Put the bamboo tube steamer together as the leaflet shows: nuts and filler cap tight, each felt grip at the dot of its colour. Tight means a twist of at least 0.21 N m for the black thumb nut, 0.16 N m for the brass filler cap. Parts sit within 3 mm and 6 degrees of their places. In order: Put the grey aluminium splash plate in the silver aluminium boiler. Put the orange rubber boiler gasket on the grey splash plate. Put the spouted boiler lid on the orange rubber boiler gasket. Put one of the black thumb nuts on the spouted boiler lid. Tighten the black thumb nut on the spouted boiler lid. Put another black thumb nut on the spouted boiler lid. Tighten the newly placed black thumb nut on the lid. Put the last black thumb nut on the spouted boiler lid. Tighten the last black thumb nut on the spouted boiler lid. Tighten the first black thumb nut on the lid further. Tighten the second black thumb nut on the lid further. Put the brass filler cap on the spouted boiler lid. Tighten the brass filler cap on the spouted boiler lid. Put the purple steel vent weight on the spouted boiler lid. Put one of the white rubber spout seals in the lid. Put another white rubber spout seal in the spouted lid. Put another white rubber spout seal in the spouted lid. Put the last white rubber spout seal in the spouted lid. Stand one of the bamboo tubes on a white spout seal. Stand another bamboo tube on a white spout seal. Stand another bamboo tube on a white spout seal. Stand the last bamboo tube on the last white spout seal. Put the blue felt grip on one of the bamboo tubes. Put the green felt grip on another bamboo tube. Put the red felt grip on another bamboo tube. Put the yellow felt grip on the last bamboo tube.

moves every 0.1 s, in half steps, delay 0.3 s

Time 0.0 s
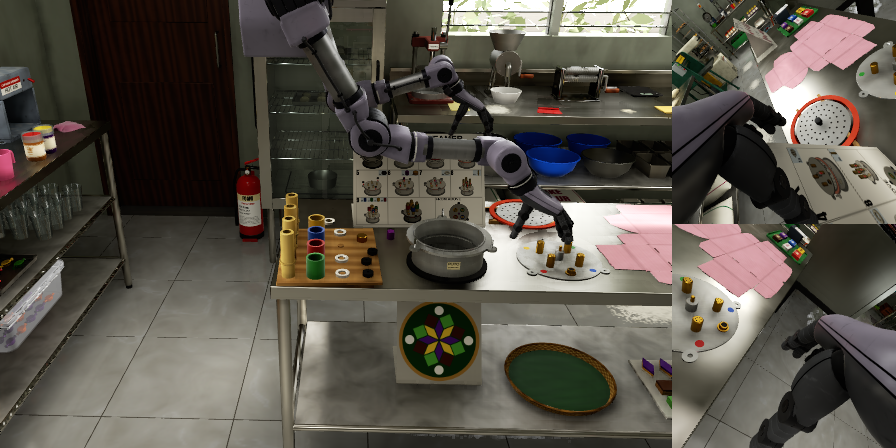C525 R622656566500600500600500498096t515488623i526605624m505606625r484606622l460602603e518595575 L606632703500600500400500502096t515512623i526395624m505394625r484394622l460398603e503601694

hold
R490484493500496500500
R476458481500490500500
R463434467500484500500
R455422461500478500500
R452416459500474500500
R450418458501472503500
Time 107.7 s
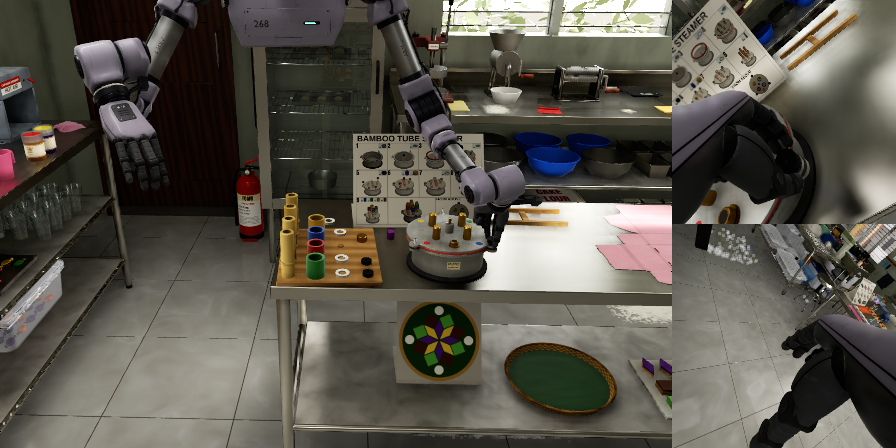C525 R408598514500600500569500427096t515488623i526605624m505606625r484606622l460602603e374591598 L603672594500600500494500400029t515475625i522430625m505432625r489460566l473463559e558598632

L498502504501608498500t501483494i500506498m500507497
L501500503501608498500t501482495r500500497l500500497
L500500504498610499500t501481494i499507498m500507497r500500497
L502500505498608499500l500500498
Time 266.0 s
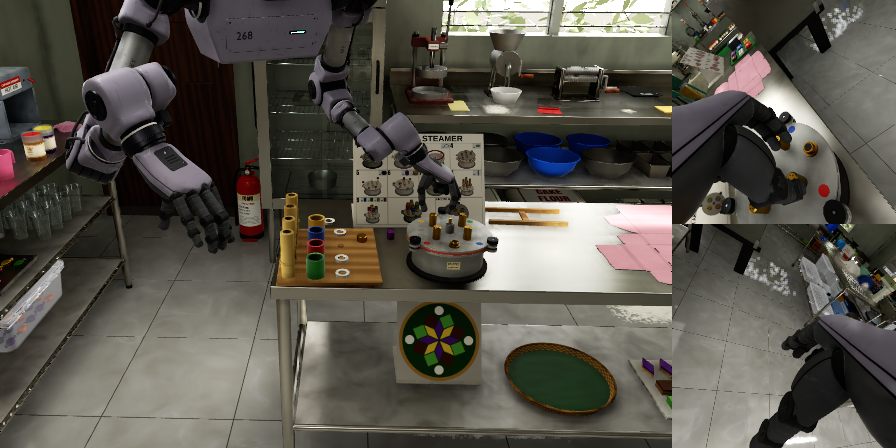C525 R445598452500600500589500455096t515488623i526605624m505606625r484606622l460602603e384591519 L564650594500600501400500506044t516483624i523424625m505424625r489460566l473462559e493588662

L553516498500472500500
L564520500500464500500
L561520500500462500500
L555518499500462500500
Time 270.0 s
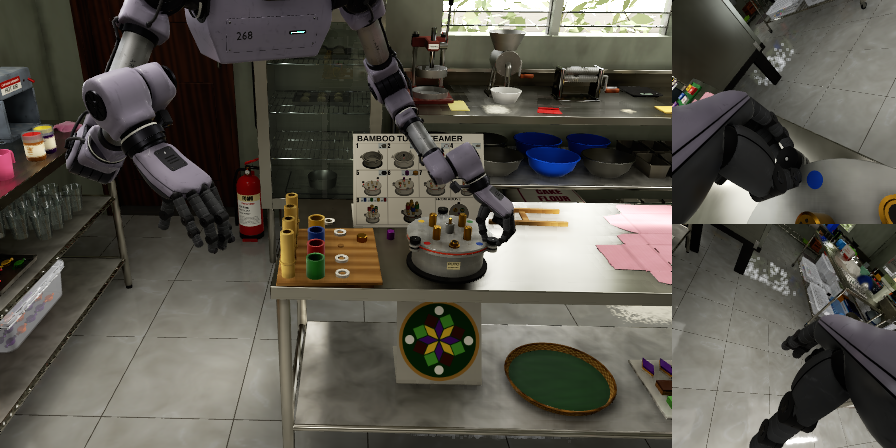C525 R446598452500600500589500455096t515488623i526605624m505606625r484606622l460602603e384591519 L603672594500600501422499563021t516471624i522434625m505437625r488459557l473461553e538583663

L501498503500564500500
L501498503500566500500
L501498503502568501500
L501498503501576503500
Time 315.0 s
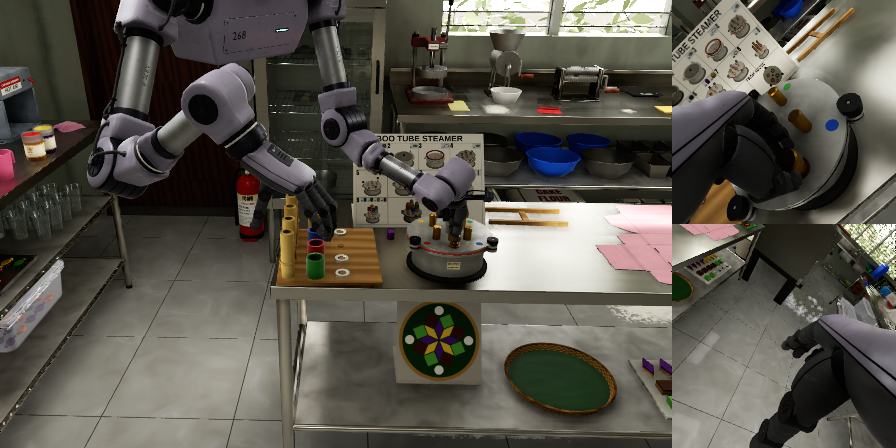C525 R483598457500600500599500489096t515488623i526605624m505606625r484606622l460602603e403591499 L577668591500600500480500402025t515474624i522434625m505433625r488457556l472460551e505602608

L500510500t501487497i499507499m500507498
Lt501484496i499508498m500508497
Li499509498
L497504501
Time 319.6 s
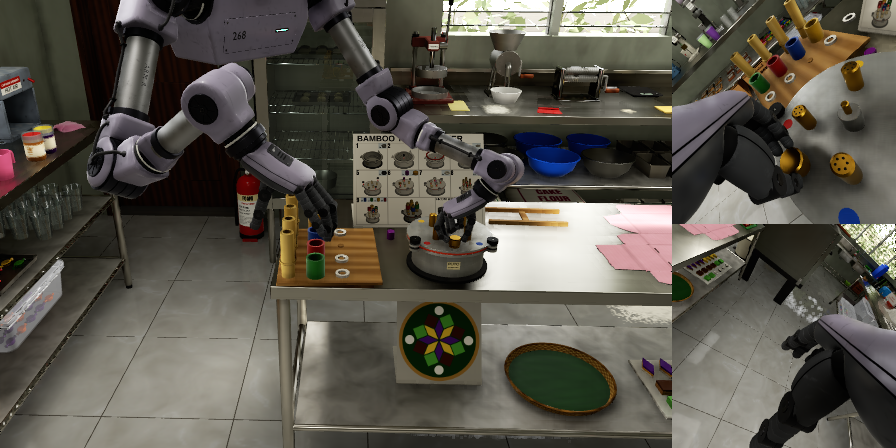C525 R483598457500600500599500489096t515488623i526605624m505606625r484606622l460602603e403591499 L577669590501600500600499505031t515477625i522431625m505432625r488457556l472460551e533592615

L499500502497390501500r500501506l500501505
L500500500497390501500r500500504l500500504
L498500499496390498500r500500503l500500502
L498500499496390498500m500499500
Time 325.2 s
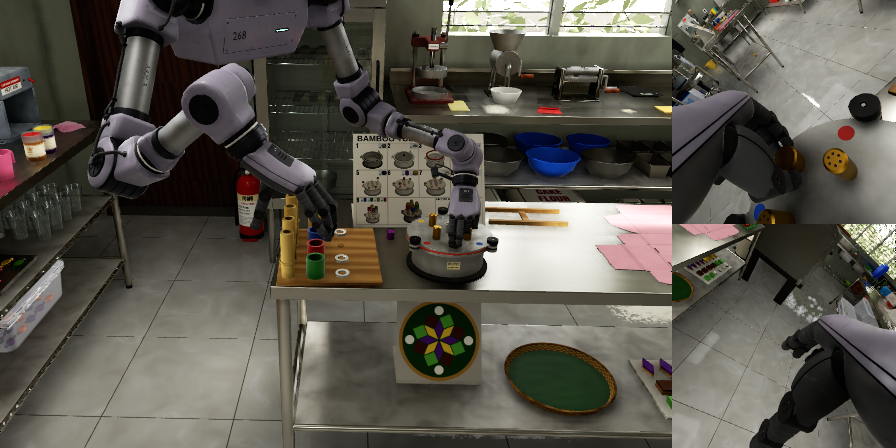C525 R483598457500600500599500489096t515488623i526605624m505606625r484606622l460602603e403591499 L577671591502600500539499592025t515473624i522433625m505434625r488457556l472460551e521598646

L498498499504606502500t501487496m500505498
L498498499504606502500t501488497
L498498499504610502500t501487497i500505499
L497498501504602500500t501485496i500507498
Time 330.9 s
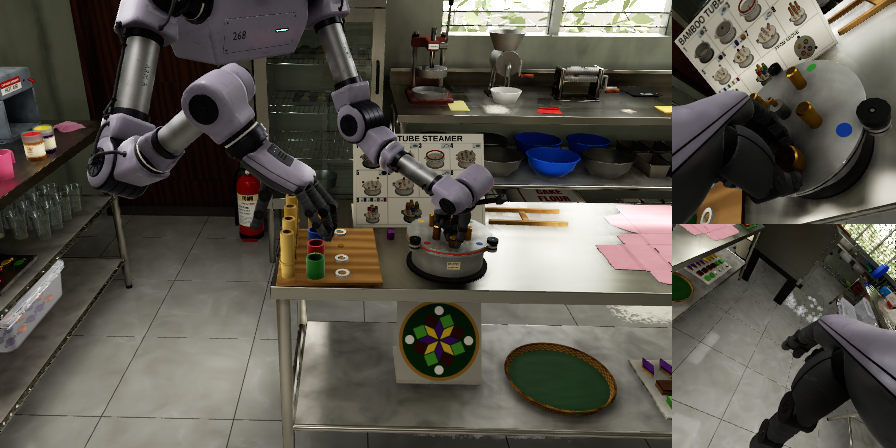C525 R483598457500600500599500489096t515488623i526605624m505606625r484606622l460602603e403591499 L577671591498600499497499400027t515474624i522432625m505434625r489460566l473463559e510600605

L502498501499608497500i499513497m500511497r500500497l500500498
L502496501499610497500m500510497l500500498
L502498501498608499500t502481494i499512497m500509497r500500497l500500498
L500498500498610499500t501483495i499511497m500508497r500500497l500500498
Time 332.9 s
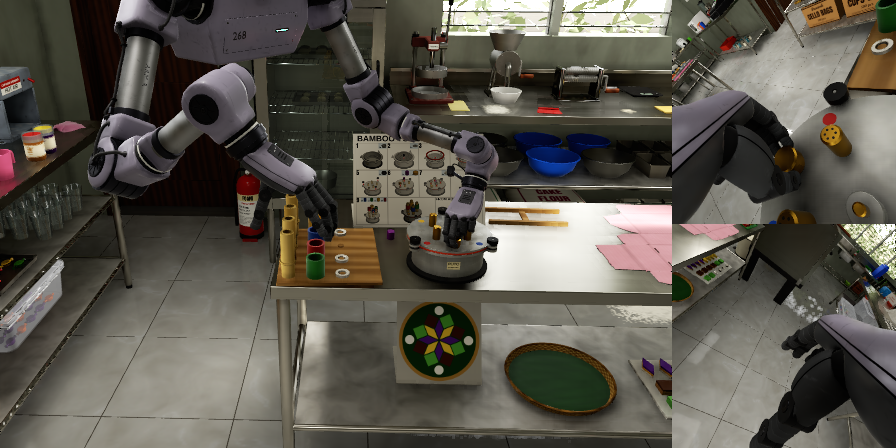C525 R483598457500600500599500489096t515488623i526605624m505606625r484606622l460602603e403591499 L577672591502600499571500571024t515474624i522433625m505435625r488457555l472460550e527597636

L500498500503608499500
L498498499503602499500
L498498499504566500500t500487497i500505498m500504498
L500498500504526500500t500488497
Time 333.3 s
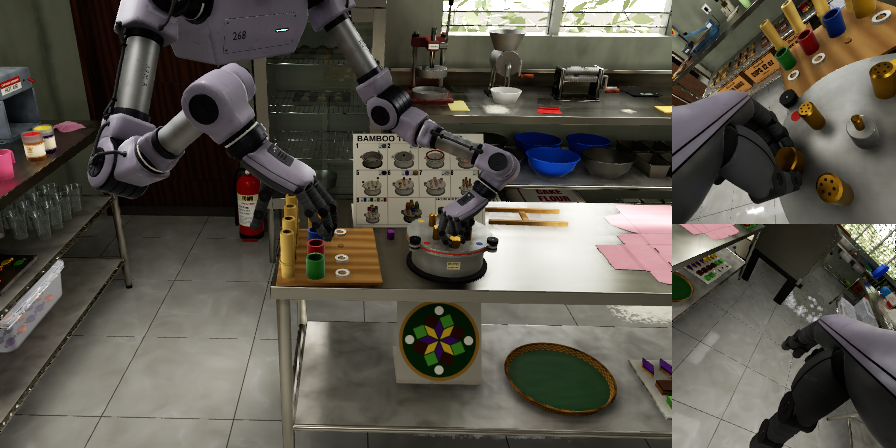C525 R483598457500600500599500489096t515488623i526605624m505606625r484606622l460602603e403591499 L577672591500600497600500501025t515474624i522433625m505435625r488457555l472460550e534591614

L500498500t499489497i500504499m500503499
hold
L500498500501498498500t500491498i500503499m500502499
L500500500501496498500t500497499i500501499m500501499
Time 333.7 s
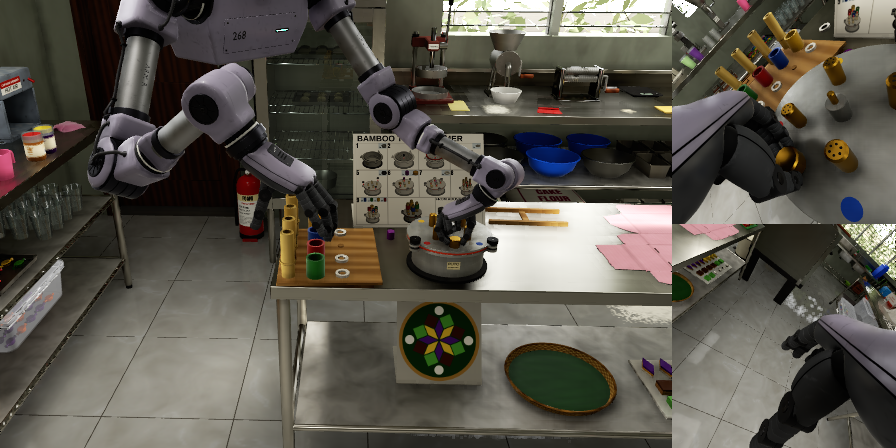C525 R483598457500600500599500489096t515488623i526605624m505606625r484606622l460602603e403591499 L577671591499600499596501471025t516475625i522433625m505435625r488457555l472460550e534589607

L500502500501494498500t501500500i500500499m500500499
L502496501501494498500i500499500m500499500
L502490501501488498500t500501500i500499500
L502492501501454498500i500498500m500498500
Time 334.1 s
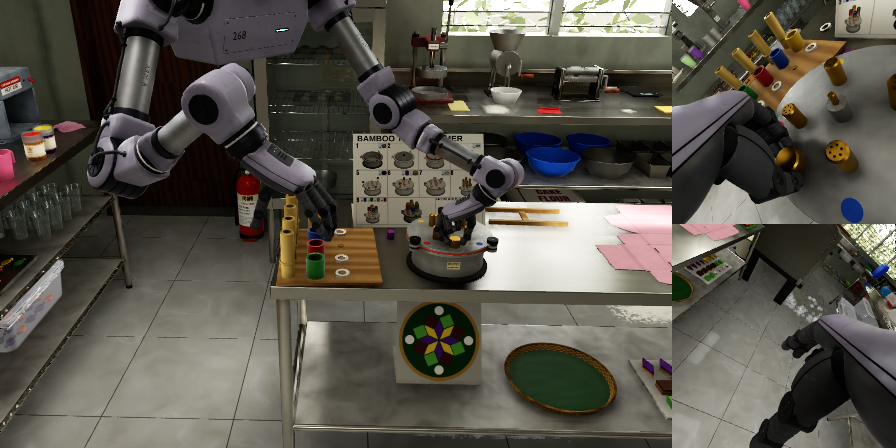C525 R483598457500600500599500489096t515488623i526605624m505606625r484606622l460602603e403591499 L577671591499600499596501473027t516476624i522433624m505435625r488457555l472460550e534589607

L501496503501416498500t500503500i500497500m500497500
L502500505500394500500t500504500i501494501m500493500r500501503l500501502
L501502503498390499500i500495501r500503506l501502505
L500500500498390499500t499502500i500498501r500503506l501502506
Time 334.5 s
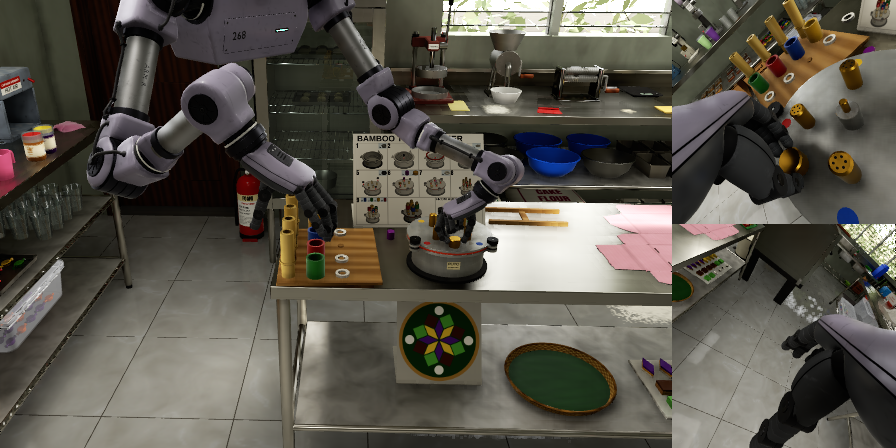C525 R483598457500600500599500489096t515488623i526605624m505606625r484606622l460602603e403591499 L577670590500600499600500495030t516477625i522431624m505433625r488457555l472460550e534590610

L499500502497390501500m500498500r500502506l500502506
L499500502497392501500r500500505l500501504
L499500502498390499500
L498500499496390498500r500500502l500500501
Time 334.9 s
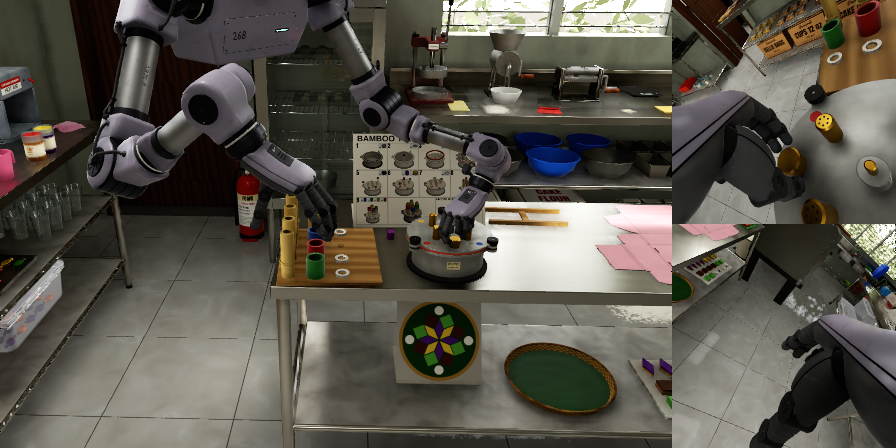C525 R483598457500600500599500489096t515488623i526605624m505606625r484606622l460602603e402591499 L577670591501600501575499566039t515481625i523426626m505427625r489460561l473462556e529596631

L498500499496388498500i500499500l500500501
L500500500498390499500t500499500
L501500498499392497500
L501500498500392496500
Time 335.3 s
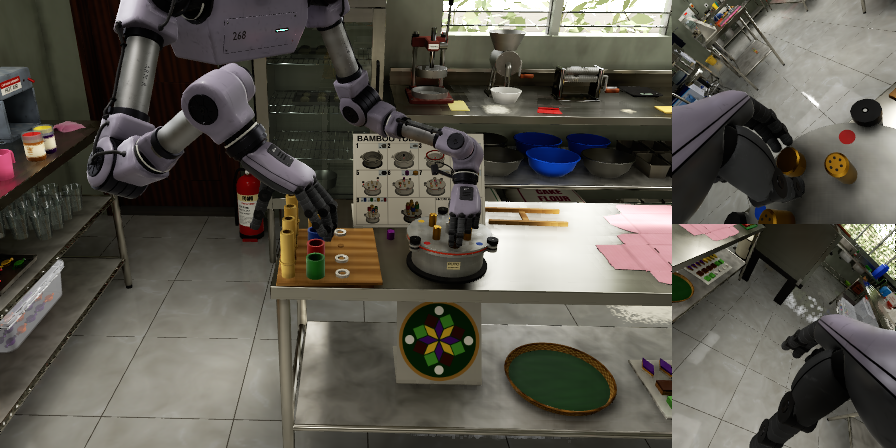C525 R483598457500600500599500489096t515488623i526605624m505606625r484606622l460602603e403591499 L577670591500600501496499600039t515481625i523427626m505426625r489460566l473463559e512599654

L499500497500392496500
L499498497500392496500
L499498497500392496500
L501500498502390496500
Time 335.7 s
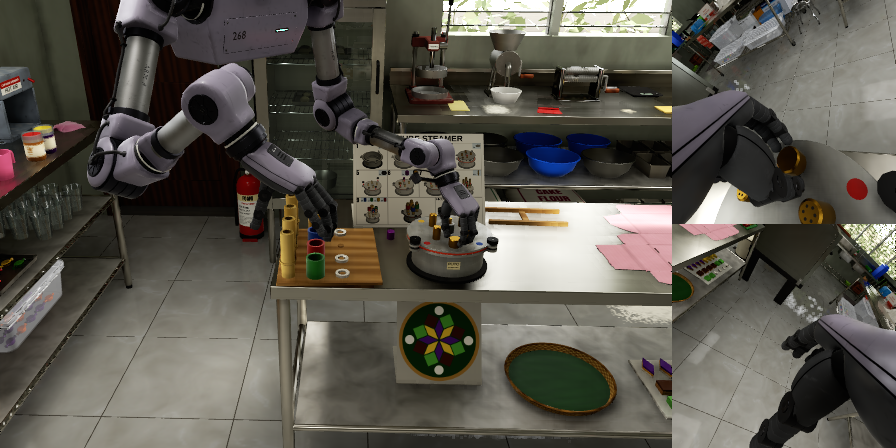C525 R483598457500600500599500489096t515488623i526605624m505606625r484606622l460602603e403591499 L577670591499600501427498569039t515480625i523426626m505426625r489460566l473463559e494604649

L502500496502390496500
L502498496502390496500
L501498498501392498500
L503500499503392499500
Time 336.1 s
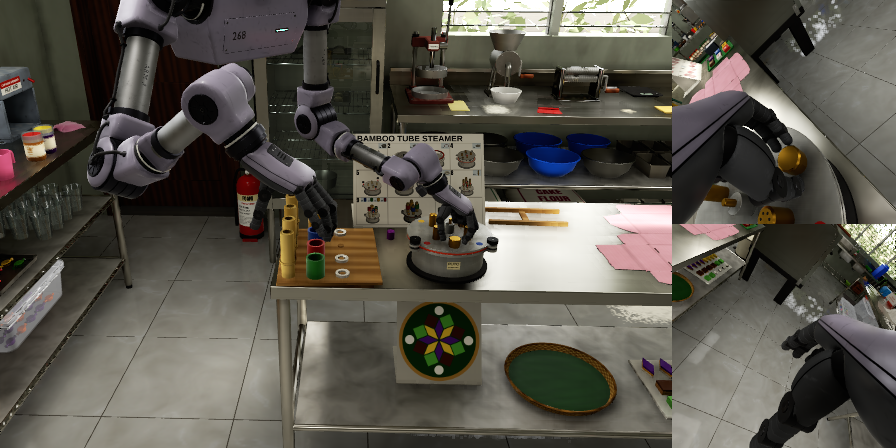C525 R483598457500600500599500489096t515488623i526605624m505606625r484606622l460602603e403591499 L577670591499600501400498507039t515480625i523426626m505426625r489460566l473463559e486606638

L502500501504392500500
L497502505503390499500m500498501
L502498501501392498500
L504498497502390501500
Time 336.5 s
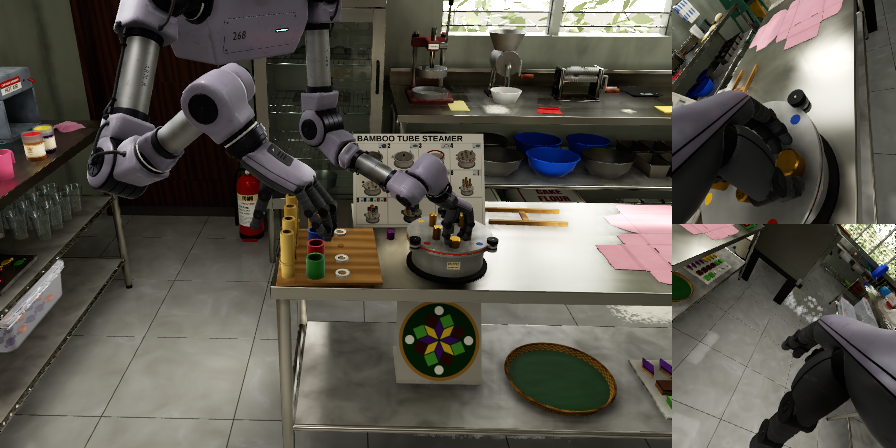C525 R483598457500600500599500489096t515488623i526605624m505606625r484606622l460602603e403591499 L577670591499600500431499428039t515480625i523426626m505427625r489460566l473463559e493605617

L503498499501392503500
L500498500501392503500
L500498500502400501500
L503498499502434501500
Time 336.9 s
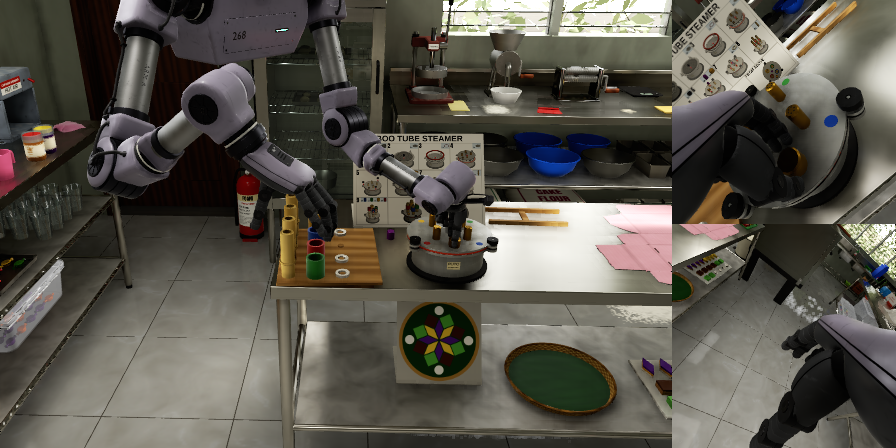C525 R483598457500600500599500489096t515488623i526605624m505606625r484606622l460602603e403591499 L577670591499600500492499400039t515480625i523426626m505426625r489460566l473463559e505601608

L495500497499474502500
hold
L496504500499500502500
L498504499
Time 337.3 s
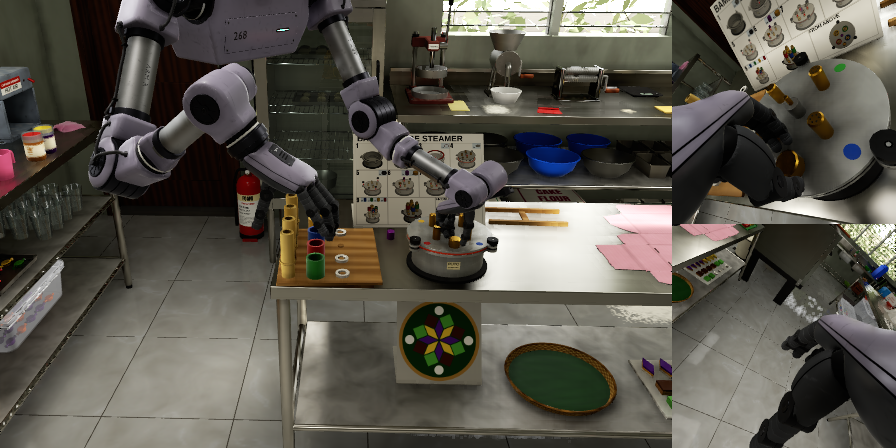C525 R483598457500600500599500489096t515488623i526605624m505606625r484606622l460602603e403591499 L577669591500600500548500412039t515480625i523426626m505427625r489460566l473463559e521594602

hold
L497504501t500498500i500503500m500502500
L497510501498502499500t500494500i499507500m500505500
L497516501498504499500t500491500i499510500m500508500
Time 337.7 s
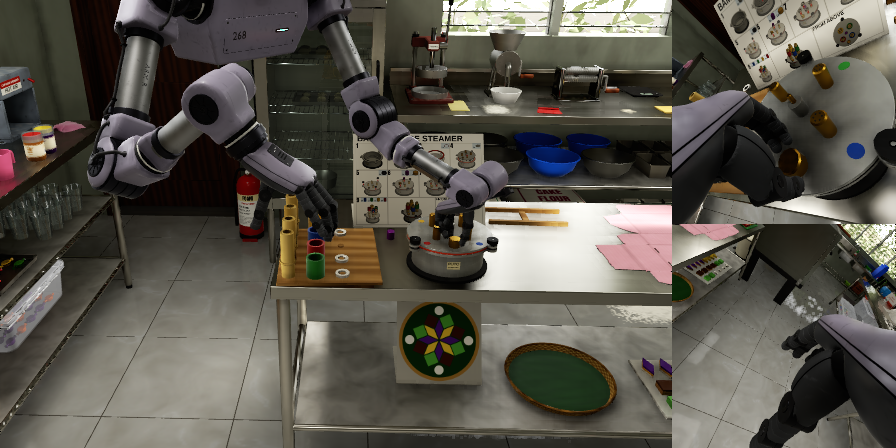C525 R483598457500600500599500489096t515488623i526605624m505606625r484606622l460602603e403591499 L577669591499600500548501412039t515480625i523426626m505427625r489460566l473463559e522594602

L500514500498506499500t500489500i499511500m500509501
Lt500489499i499507499m500505500
L500502500501506498500t500498499i500503499m500501499
L500500500501506498500t502487496i499509497m500505497r500500499l500500499
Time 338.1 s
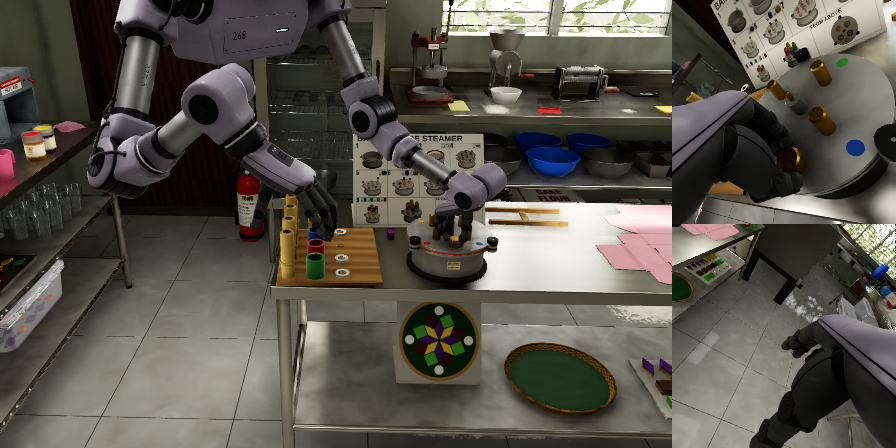C525 R483598457500600500599500489096t515488623i526605624m505606625r484606622l460602603e403591499 L577672591499600499545500411024t515474625i522434626m505435626r489460566l473463559e522594602

L500500500500506500500t503475491i499515495m500511495r500500497l500500497
L503500499498510499500t504468488i498519494m500515494
L504500502500538500500m500513495r500500497
L511502513501570498500r500500497l500500498
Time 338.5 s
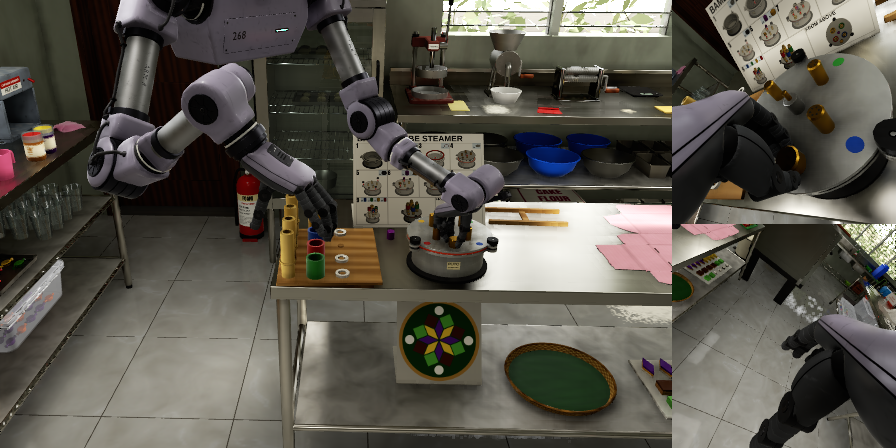C525 R483598457500600500599500489096t515488623i526605624m505606625r484606622l460602603e403591499 L577672591499600500542500409019t514470624i522436625m505438624r489460565l473463558e521595602

L516504517502586496500t505483494i498524493l500500498
L527502512500588496500i498520493m500503499r500500497l500500498
L530498500497590496500t502495499i499515495m500502500r500499497l500500498
L523498492497588496500t502502502i499512496m500501501l500499498
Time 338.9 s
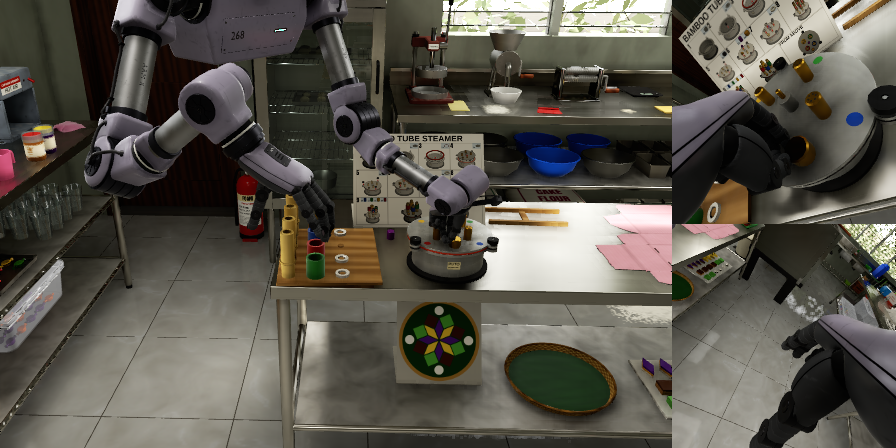C525 R482599457500600500599500489096t515488623i526605624m505606625r484606622l460602603e402591499 L573672591497600500503500400000t515447616i522441625m505450620r489460561l473463555e509600605

L512494481496592498500t501508505i499508499m500501502r500499498l500499498
L506494480496590498500t501512506i499507499m500500502r500499498l500499498
L503494481496590498500t501515507i500505499m500499502
L499496481496586498500t501516507i499508498r500499499l500499499
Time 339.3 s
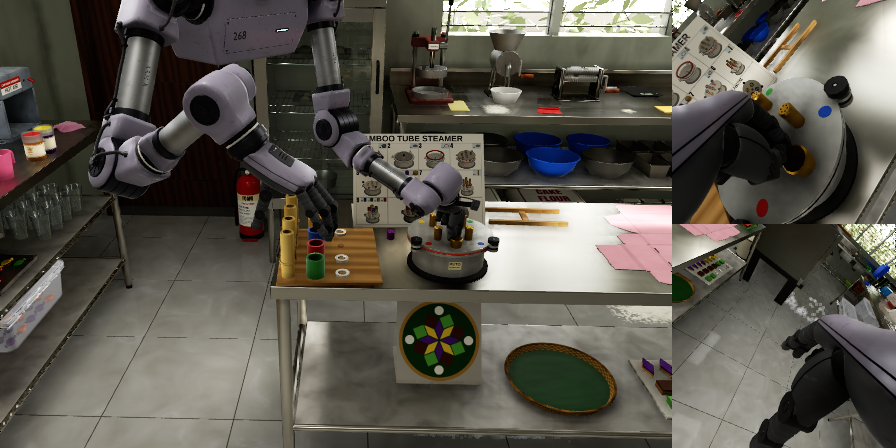C525 R483599458500600500599500489096t515488623i526605624m505606625r484606622l460602603e403591499 L576672594498600502443500418000t515441614i521443625m505448621r488459558l473462553e497604615

L493498483498566499500t500519508i499506498m500499501
L491498486500546500500t500522510i500505499m500499501r500500501l500499501
L491498486499534502500t500523510i499507498m500499501r500501503l500500502
L491498486499530502500t500524510i499508499m500500501r500501504l500501503
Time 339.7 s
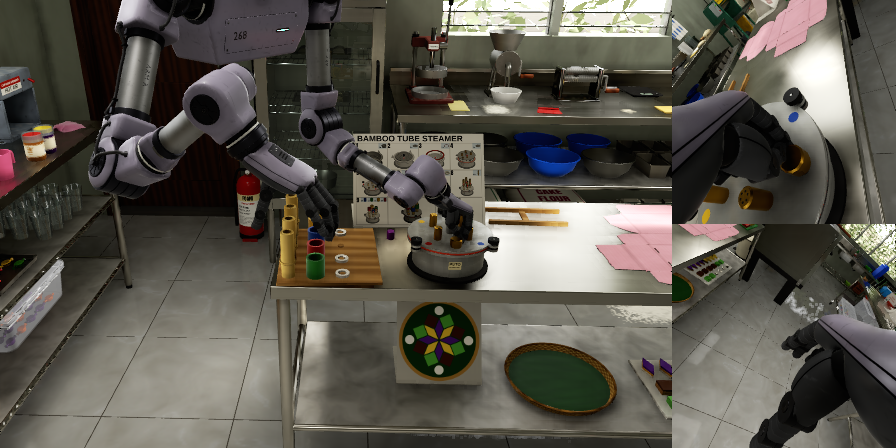C525 R483599458500600500599500489096t515488623i526605624m505606625r484606622l460602603e403591499 L578672593500600501407500462000t516438614i522438627m505445624r488458556l472461551e488606626

L488500485499530502500r500501504l500501503
L486500484499530502500r500501503l500501503
L485500485499530502500t500522509r500501503
L483502484499530502500m500499500l500500502
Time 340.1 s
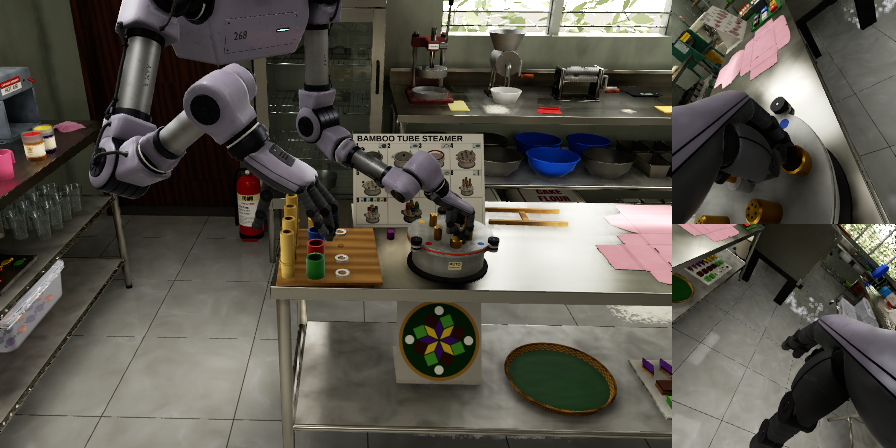C525 R484599458500600500599500489096t515488623i526605624m505606625r484606622l460602603e403591499 L579671593500600501401501484000t515441615i522439627m505445625r488459560l473461554e487606631

L481506488499530502500t500522509r500500502l500500502
L482512495499530502500
L481512501501530503500r500500501
L482512504500532504500r500500501
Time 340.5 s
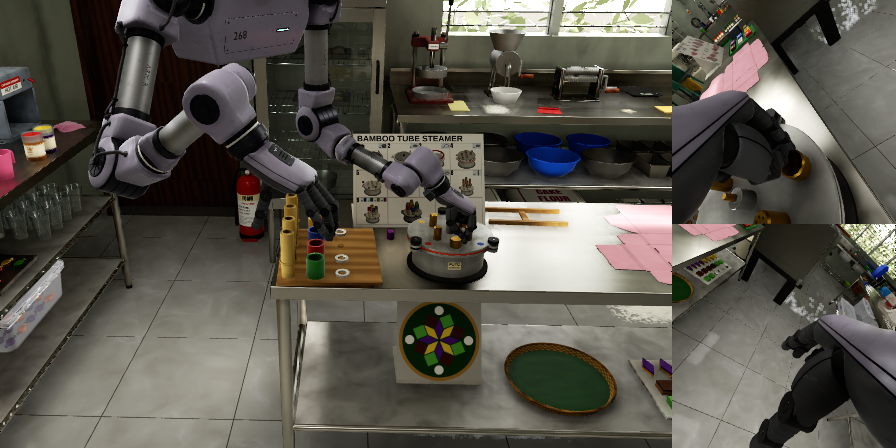C525 R483598457500600500599500488096t515488623i526605624m505606625r484606622l460602603e403591499 L579670591501600501400501506000t516443616i522438628m505441626r489460563l473462557e486606635

L483514507500554504500
L483514507503576504500
L484514509503586504500i499507498
L484514509503586504500
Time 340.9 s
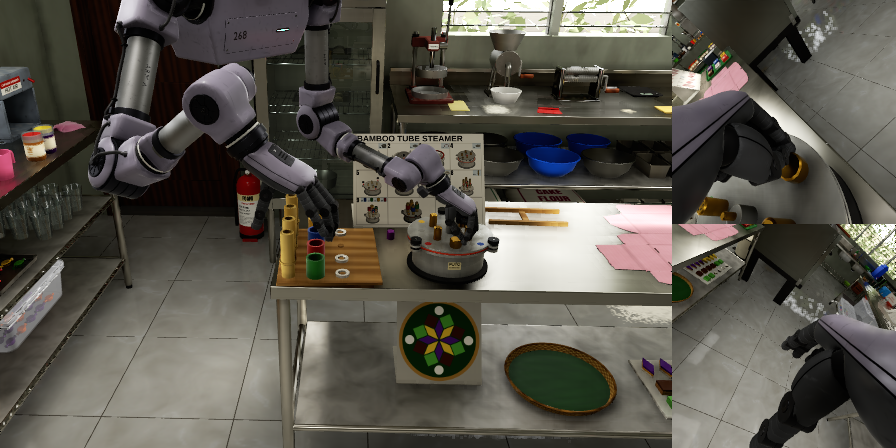C525 R483598457500600500599500488096t515488623i526605624m505606625r484606622l460602603e403591499 L579670590501600500404501526000t516444616i522438627m505439627r489460564l473462558e487606638

L485514512503588504500l500501501
L486514513503590504500
L488516514503588504500
L490516515503588504500r500500501
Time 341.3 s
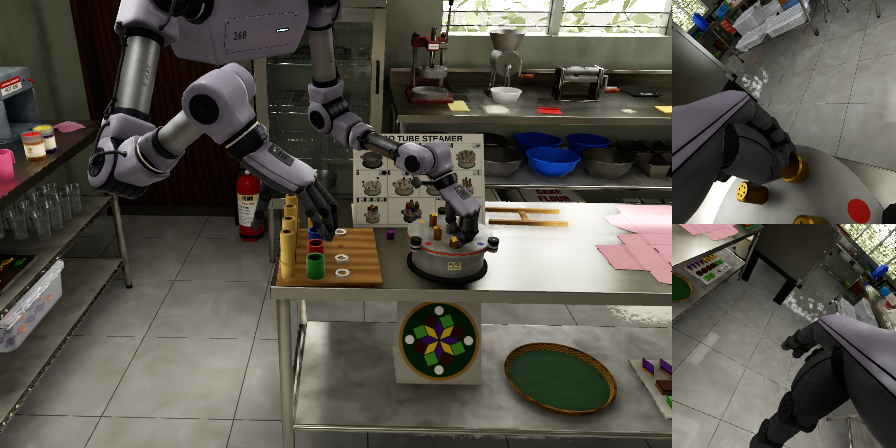C525 R483598457500600500599500489096t515488623i526605624m505606625r484606622l460602603e403591499 L578670589502600500443501582000t516444616i522439627m505440627r489460565l473462558e497603651

L492516516503592504500
L493516517503590504500
L493516517504590502500
L493516517504590502500
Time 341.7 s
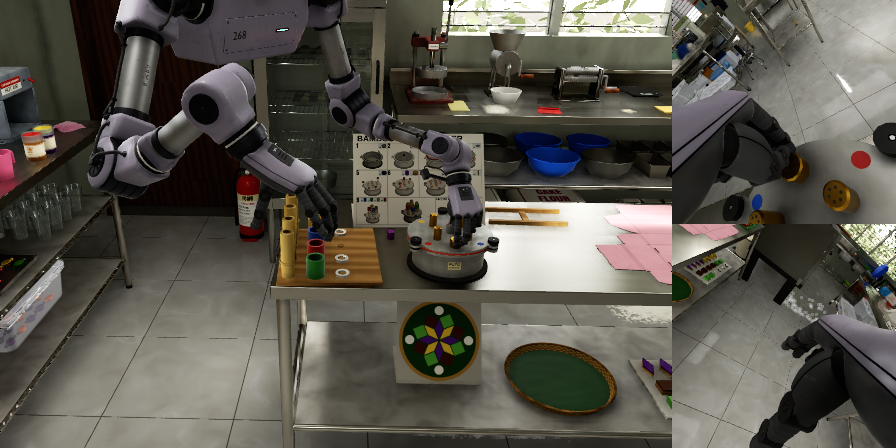C525 R483598457500600500599500489096t515488623i526605624m505606625r484606622l460602603e403591499 L578670589502600499502501600000t516444616i522439627m505440626r489460565l473463559e513600652

L493516517504590502500
L494516520504590502500
L493516521504590500500
L493516521506590501500
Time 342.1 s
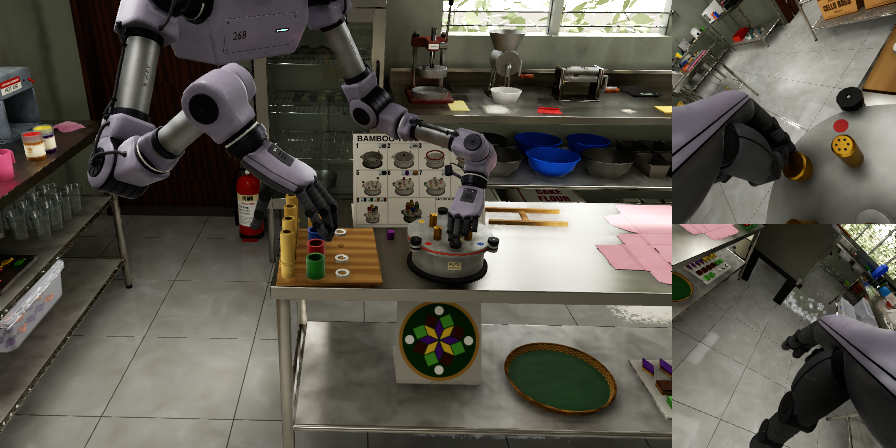C525 R483598457500600500599500489096t515488623i526605624m505606625r484606622l460602603e403591499 L578670588502600498561501579000t515444616i522439627m505441626r489460565l473463559e525597639

L494516524507590499500
L496516525505586498500
L498514526505568498500
L499514527507544499500
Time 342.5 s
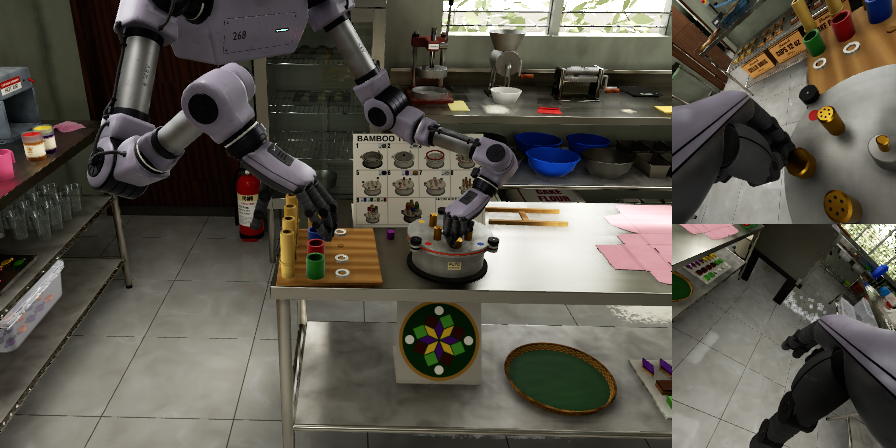C525 R483598457500600500599500488096t515488623i526605624m505606625r484606622l460602603e403591499 L577670588500600497594501535000t515444616i522438627m505440626r489460565l473463559e532594625

L501516528507532499500
L504516527505530498500
L501500507500490500500
hold
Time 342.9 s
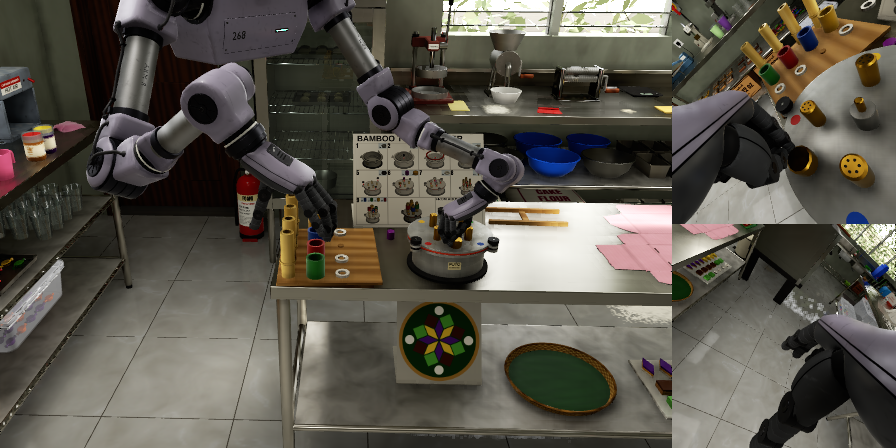C525 R483598457500600500599500489096t515488623i526605624m505606625r484606622l460602603e403591499 L576670587499600497600501490000t512446617i522438627m505440627r489460565l473463559e534590610

hold
hold
hold
L504500502500500500500
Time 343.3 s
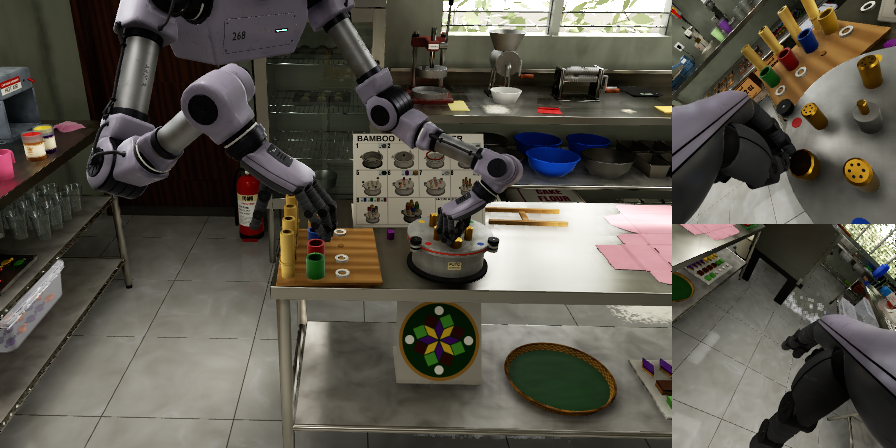C525 R483598457500600500599500489096t515488623i526605624m505606625r484606622l460602603e403591499 L575670587498600496600501495000t513450619i521442626m505442626r489460565l473463559e533591612

hold
hold
Li500499499m500499500
L502500501500500500500
hold
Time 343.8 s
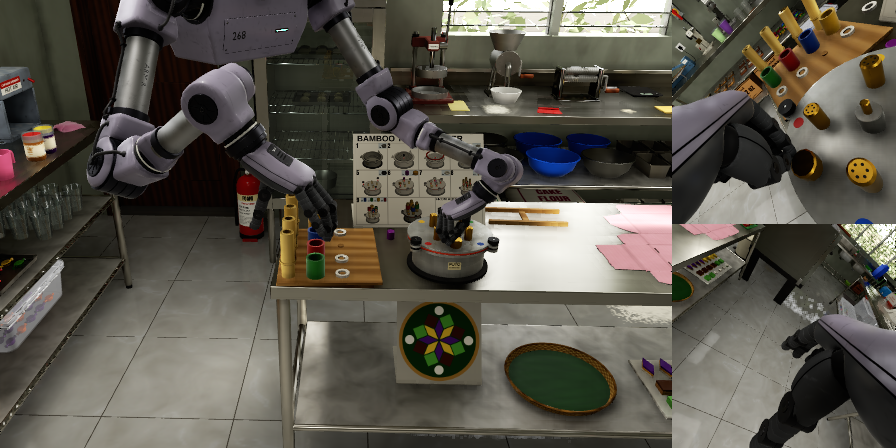C525 R483598457500600500599500489096t515488623i526605624m505606625r484606622l460602603e403591499 L575669587498600496600502495000t514451620i521443626m505442626r489460565l473463559e533591611

hold
hold
hold
L510502507502496496500t500513504i500499500m500499500
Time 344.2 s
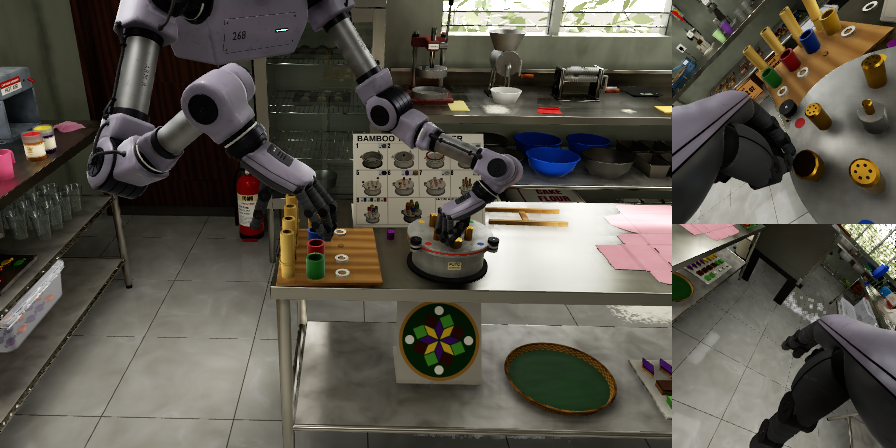C525 R483598457500600500599500489096t515488623i526605624m505606625r484606622l460602603e403591499 L574669587497600496600502494000t515453621i521442625m505442626r489460565l473463559e533591611

L514504512503494495500t500519504i501493500m500493500
L514504512502494496500t500525504i501487500m500487500
L512502511501494498500t500526505i501486500m500486500r500500501l500500501
L512494511501494498500t500533505
L515488510502490496500t500537506
